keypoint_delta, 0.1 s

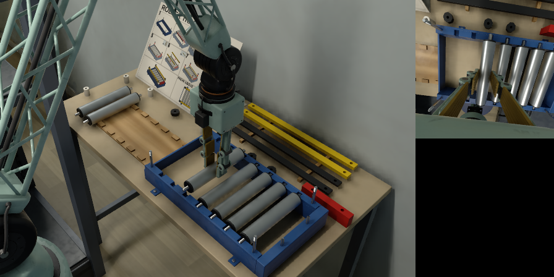R 24 892 929, 0 100 0, 68 0 -73, 37. Camera 990, 0 65 76, 100 0 0

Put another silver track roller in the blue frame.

R501502499506501494493501508
